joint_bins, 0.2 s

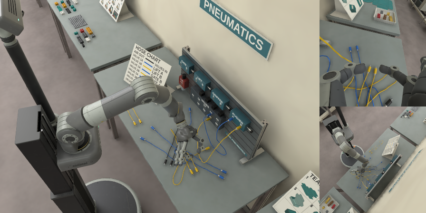R joints 5 59 21 100 113 -77 74, 651 -93 140, 23 -73 -64, -91 -39 12, 33, tips 0 -30 158, 30 124 157, 0 27 160, -30 118 163. Torso joints 954. Base. Camera 299 -835 1515, 14 63 -76, 97 -24 -2

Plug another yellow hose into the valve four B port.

124 147 125 97 173 115 134 40 128 129 129 128 128 128 128 127 128 128 128 128 128 128 128 128
